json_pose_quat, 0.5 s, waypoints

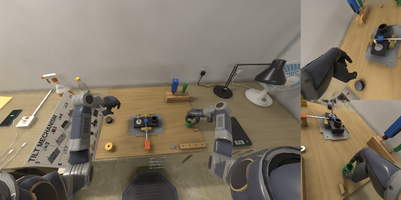R 463 -313 64, -18 18 -97, 71 70 -1, 16, tips 16 23 124, 15 64 126, 6 44 65, -10 41 58, -22 41 53. L 523 190 183, 4 4 -100, -76 65 -1, 20, tips 15 -22 124, 15 -71 125, 6 -43 74, -10 -40 66, -22 -39 60. Base. Head -4 50. Camera 111 -7 759, 64 -5 -77, -7 -100 0
{"right": {"position": [0.463, -0.313, 0.064], "rotation": [0.121, -0.381, -0.915, -0.047], "gripper": 0.016, "thumb": [0.016, 0.023, 0.124], "index": [0.015, 0.064, 0.126], "middle": [0.006, 0.044, 0.065], "ring": [-0.010, 0.041, 0.058], "little": [-0.022, 0.041, 0.053]}, "left": {"position": [0.523, 0.190, 0.183], "rotation": [0.028, -0.419, 0.908, 0.009], "gripper": 0.020, "thumb": [0.015, -0.022, 0.124], "index": [0.015, -0.071, 0.125], "middle": [0.006, -0.043, 0.074], "ring": [-0.010, -0.040, 0.066], "little": [-0.022, -0.039, 0.060]}, "base": [0.000, 0.000, 0.000], "head": [-0.074, 0.871]}

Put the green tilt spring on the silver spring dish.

{"right": {"position": [0.472, -0.228, 0.109], "rotation": [0.121, -0.381, -0.916, -0.047], "gripper": 0.001, "thumb": [0.016, 0.036, 0.122], "index": [0.017, 0.051, 0.122], "middle": [0.006, 0.045, 0.063], "ring": [-0.010, 0.042, 0.056], "little": [-0.022, 0.042, 0.051]}, "left": {"middle": [0.006, -0.044, 0.074], "little": [-0.021, -0.039, 0.060]}}
